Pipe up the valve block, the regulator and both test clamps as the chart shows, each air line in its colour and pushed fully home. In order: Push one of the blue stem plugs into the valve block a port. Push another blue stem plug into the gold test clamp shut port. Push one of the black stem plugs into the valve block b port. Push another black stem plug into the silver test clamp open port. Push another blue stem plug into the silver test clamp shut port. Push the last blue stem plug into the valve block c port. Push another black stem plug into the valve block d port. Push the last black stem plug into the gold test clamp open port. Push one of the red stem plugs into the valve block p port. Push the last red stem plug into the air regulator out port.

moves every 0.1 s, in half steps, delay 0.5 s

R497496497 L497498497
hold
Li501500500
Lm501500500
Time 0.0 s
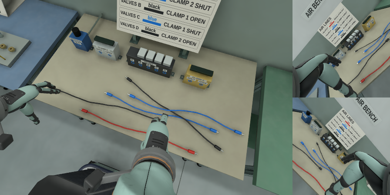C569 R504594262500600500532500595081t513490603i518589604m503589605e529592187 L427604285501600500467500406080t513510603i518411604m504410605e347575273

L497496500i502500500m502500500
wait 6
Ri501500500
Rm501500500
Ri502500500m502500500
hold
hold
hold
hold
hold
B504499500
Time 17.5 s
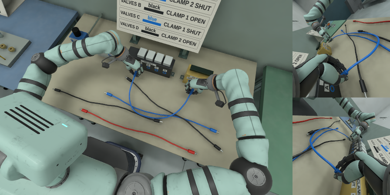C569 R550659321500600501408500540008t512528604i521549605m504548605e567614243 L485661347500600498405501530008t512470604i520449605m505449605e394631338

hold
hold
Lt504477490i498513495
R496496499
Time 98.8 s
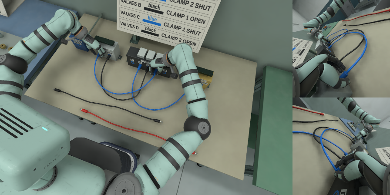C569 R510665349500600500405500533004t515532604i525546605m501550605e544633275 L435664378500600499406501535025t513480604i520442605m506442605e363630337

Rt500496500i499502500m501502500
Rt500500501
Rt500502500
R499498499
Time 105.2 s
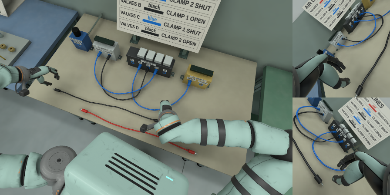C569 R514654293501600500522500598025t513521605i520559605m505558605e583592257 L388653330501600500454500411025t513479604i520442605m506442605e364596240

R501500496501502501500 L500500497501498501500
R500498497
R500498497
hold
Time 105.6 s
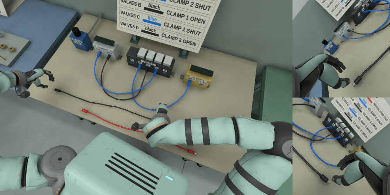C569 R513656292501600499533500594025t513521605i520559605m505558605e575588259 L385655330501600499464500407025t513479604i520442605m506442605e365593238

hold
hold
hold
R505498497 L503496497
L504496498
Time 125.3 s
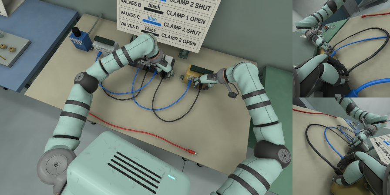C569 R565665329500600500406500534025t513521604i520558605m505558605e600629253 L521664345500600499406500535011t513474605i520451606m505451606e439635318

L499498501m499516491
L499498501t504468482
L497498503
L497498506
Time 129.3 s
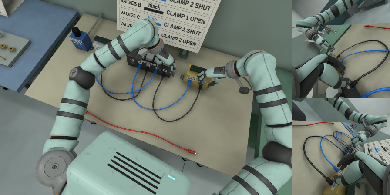C569 R563644325500600500406500534025t513521604i520558605m505558605e600619251 L520644342500600500406500535025t513480604i520442605m505442606e438624318

B500501500
B498507500
B495517500
B492528500
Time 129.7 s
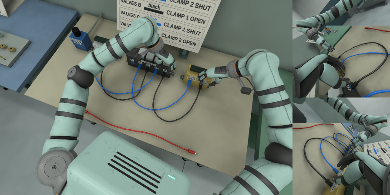C569 R563643324500600500406500534025t513521604i520558605m505558605e601619250 L519642341500600499406500535025t513480604i520442605m505442606e438623318

B489538500
B487547500
B485553500
B484557499
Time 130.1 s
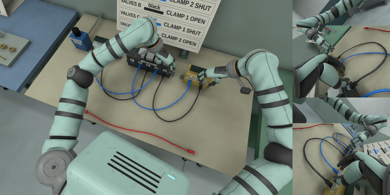C569 R561644324499600500406499534025t513521604i520558605m505558605e597619251 L517643342499600499406500535025t513480604i520442605m505442606e434623318

L500498497 B483561499
B482562500
B483561500
B484558500
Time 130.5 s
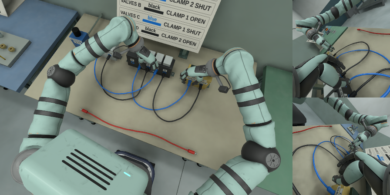C569 R538643325500600500406500534025t513521604i520558605m505558605e576619252 L494642343500600499406500535025t513480604i520442605m505442606e413623320

B485553500
B486546500
B489539500
B492529500
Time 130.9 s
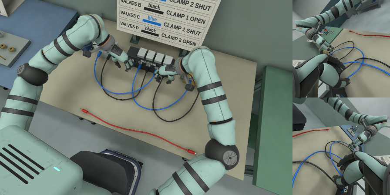C569 R510643327500600500406500534025t513521604i520558605m505558605e548619253 L466642344500600499406500535025t513480604i520442605m505442606e385623321

B495518500
B498508500
hold
hold
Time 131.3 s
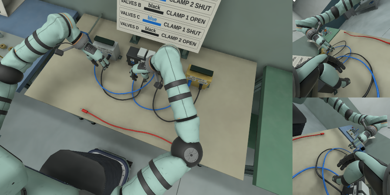C569 R488643328500600500406500534025t513521604i520558605m505558605e526619254 L444642346500600499406501535025t513480604i520442605m505442606e363623322

hold
hold
hold
hold
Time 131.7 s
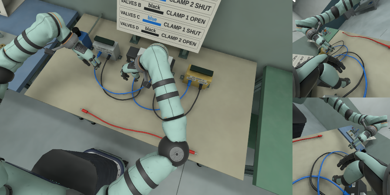C569 R483643329500600500406500534025t513521604i520558605m505558605e521619255 L440643346500600499406500535025t513480604i520442605m505442606e359623323

hold
R500498497500508500500 L498498496500492500500
R501496493500516500500 L497496495500484500500
R508496485500522500500 L495498490500478500500
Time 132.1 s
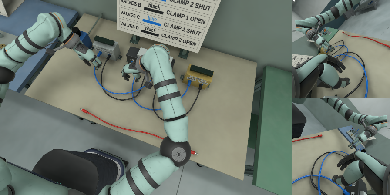C569 R483643328500600500406500534025t513521604i520558605m505558605e521619255 L440643346500600499406500535025t513480604i520442605m505442606e358623323

R514496478500528500500 L495500485500472500500
R525498466500534500500 L492500479500468500500
R536500454500536500500 L489500474500464500500
R547500445500536500500 L488502465500464500500
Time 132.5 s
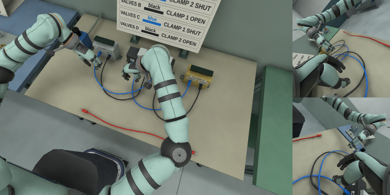C569 R484643328500600500408500540025t513521604i520558605m505558605e522618253 L440643346500600499404500530025t513480604i520442605m505442606e357623323

R553502438500536500500 L487502461500464500500
R561504429500536500500 L484502458499464499500
R567504423500534500500 L482504454499464499500
R568504421499534501500 L482504454500466500500
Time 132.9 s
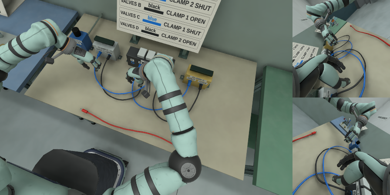C569 R490643321500600500421500561025t513521604i520558605m505558605e529617241 L438643342500600499400500505025t513480604i520442605m505442606e349622323

R569504423497534500500 L482506454500466500500
R568504424499532499500 L483506453499466499500
R565504424499532499500 L482506454499468499500
R562504424497532500500 L482506454499468501500
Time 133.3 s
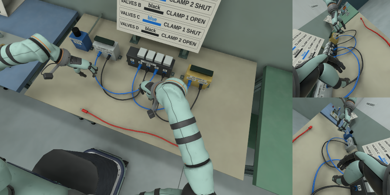C569 R503645306500600501441499581025t513521604i520558605m505558605e535614218 L435645332500600500403500477025t513480604i520442605m505442606e341618322

R562506424499532501500 L480508453499466501500
R564508423500534500500e465476428 L480510453499466501500
R562510422499536499500e464482435 L482510457499464501500
R563512427499536499500 L484512458500464500500
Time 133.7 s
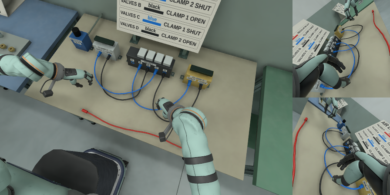C569 R519647289500600500464500593025t513521604i520558605m505558605e532608195 L431647322501600500412501453025t513480604i520442605m505442606e337612320

R557514436499536499500 L484514458500464500500
R547514445499536499500 L487514464499464501500
R537514453499536499500 L489514471499464501500
R526514465499532499500 L490512478500468500500
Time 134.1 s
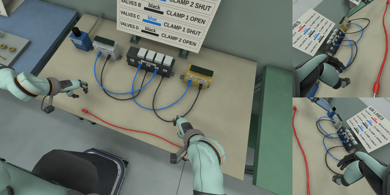C569 R534649273500600500490500600025t513521604i520558605m505558605e523601177 L428649312501600500428500431025t513480604i520442605m505442606e340605318

R516510476500526500500 L492510485500472500500
R509506487500518500500 L494508492500480500500
R505506491499512499500 L497506495500488500500
R501504496 L498502496
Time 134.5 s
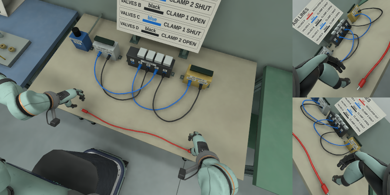C569 R546653259500600500521500598025t513521604i520558605m505558605e516597169 L425654303500600500452500412025t513480604i520442605m505442606e347596316

R499500499500502500500 L498500496
L497500497
R497496497
hold
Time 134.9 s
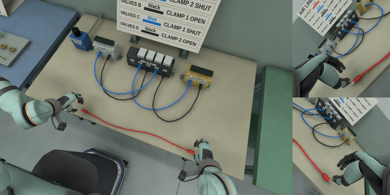C569 R549656257500600500533500594025t513521604i520558605m505558605e513595169 L424656302501600500464500407025t513480604i520442605m505442606e353592314

hold
hold
hold
hold
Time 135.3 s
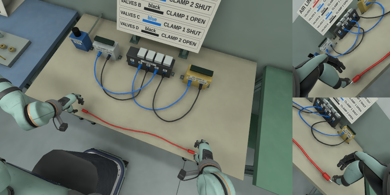C569 R549656256500600500534501594025t513521604i520558605m505558605e513594169 L424656302500600500464500407025t513480604i520442605m505442606e353592314

R496496499 L497498500
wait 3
R494510500 L501510496500502500500
R492526500 L505526494500506500500
R494540500 L505540497500508500500
R496550499501500499500 L503548497499510499500
R496546499 L500546497
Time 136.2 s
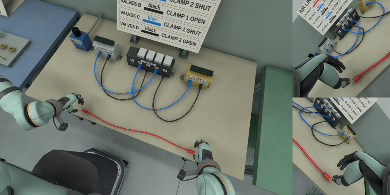C569 R549656257500600500534501594025t513521604i520558605m505558605e513594169 L424656302500600500464500407025t513480604i520442605m505442606e353592314

R496536499 L497540497501502499500
R499524499 L497528497
R499514499 L497516497
R499506499 L499506499
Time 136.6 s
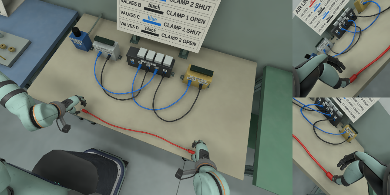C569 R548664257500600500534500594025t513521604i520558605m505558605e515595171 L425664301500600500460500408025t513480604i520442605m505442606e356599317

hold
hold
R496498496t500505500i500496500m500496500 L498500496t500496500i500504500m500505500
R493498496 L500500492
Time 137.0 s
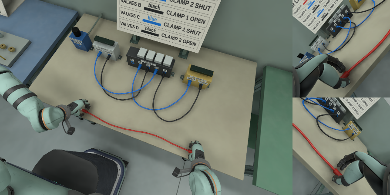C569 R548672257500600500534500594025t513521604i520558605m505558605e517595173 L425672301501600500458500409025t513480604i520442605m505442606e358604319

Ri500495500m500496500 Lt500496500i500504500m500505500
Rt501504500i500495500m500496500 Lt501496500i500504500m500505500
Rt501504500i500495500m500496500 Li500504500m500505500
Rt501505500i500495500m500496500 Lt501496500i500505500m500505500
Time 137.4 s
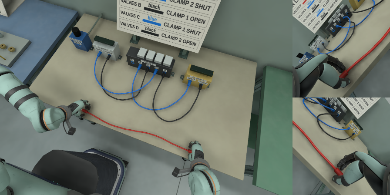C569 R548673257500600500534500594024t513521604i520558605m505558605e517595173 L425673301501600500458500409025t513480604i520442605m505442605e358604319

Rt501505500m500495500 Lt501495500i500504500
Rt501505498i499498499m500499499 Lt501499500i499500500m500501500
Rt502515495i498494498m500495498 Lt501490497i499503499m500504498
Rt503523490i498490496m499492495 Lt502481494i498507497m500508496
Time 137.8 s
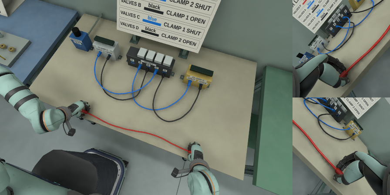C569 R547672257500600500534500594015t512525605i520552605m505553605e517595173 L426673300501600500458500409015t512476604i520448605m505449605e359604319

Rt503523490i498489495m499490495 Lt503475490i498511495m499511494
Rt503523491i498488495m499489495 Lt503478491
R496488499 L499490499t503477491i498511496m499512494
R494472500 L503472497
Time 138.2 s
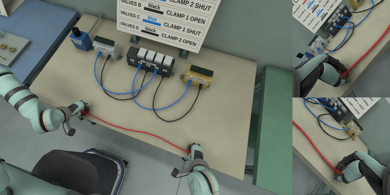C569 R547673257500600500534500594010t512527604i520550605m505550605e517595173 L426673300501600500458500409011t512475605i520450605m505452605e359604319

R492450500e491502486 L504450496
R487430499 L501434493
R487428502 L501432493
R490440502t502520492i498489496m500491496 L504442496
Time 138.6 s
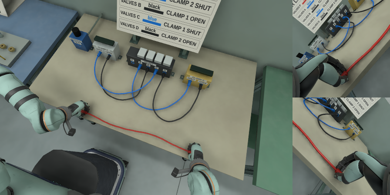C569 R547673257500600500534500594008t512529604i520549605m505550605e516595173 L426673300501600500458500409008t512472604i519451605m504452605e358603318

R493460502t502518493i498490496m500492496 L504462498
R497482500t501515495i498491497m500493497 L501484499e499502501
L500494500
hold
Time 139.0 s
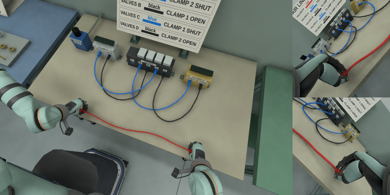C569 R545661257500600500534500594008t512529604i520549605m505550605e513594169 L427661299501600500458500409008t512472604i519451605m505452605e356594315

Rt502516494
B501500500
B510500500
Lt501477491 B525499500
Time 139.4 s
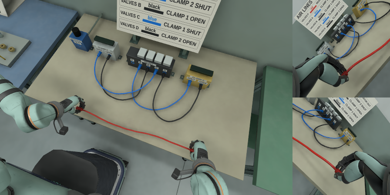C569 R544655258500600500534500594008t512529604i521549605m505550605e512593168 L428655299501600500458500409008t512472604i519451605m505452605e356593314

B537498500
B543498500
B541498501
B532498501
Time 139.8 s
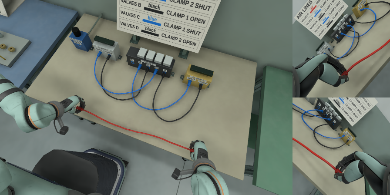C569 R545654258500600501534499594008t512528604i521549605m505550605e512593170 L428654300501600501458501409008t512472604i519451605m505452605e356593316

B518499500
hold
hold
hold
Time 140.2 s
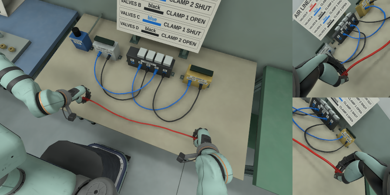C569 R551655275500600500534500594008t512528604i521549605m505550605e519594186 L435656316501600499458500409008t512472604i519451605m505452605e363593332

hold
hold
hold
hold
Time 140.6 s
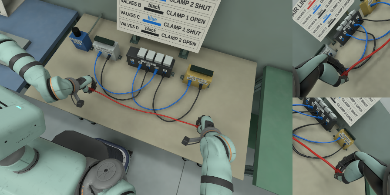C569 R553654279500600501534499594008t512528604i521549605m505550605e520593189 L436654320501600500458501409008t512472604i519451605m505452605e365592336

hold
hold
hold
R496496502500494500500 L499496501500506500500
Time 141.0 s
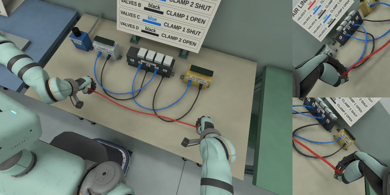C569 R553655280500600500534500594008t512528604i521549605m505550605e520593190 L437655322501600500458500409008t512472604i519451605m505452605e365593336

R493492502500486500500 L496492502500514500500
R489490506500478500500 L492490503500520500500
R482488511500472500500 L489490509500526500500
R473488521500468500500 L485490516499530499500
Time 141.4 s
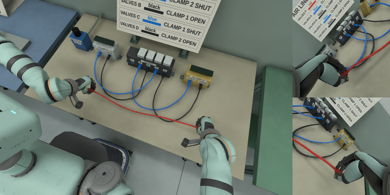C569 R553655280500600500534500594008t512528604i521549605m505550605e520593190 L436655321501600500458500409008t512472604i519451605m505452605e365593336

R462490530500466500500 L480492522499532499500
R451492539500466500500 L475492531500534500500
R443492546500466500500 L472492537500534500500
R436490550500466500500 L468492541501532499500
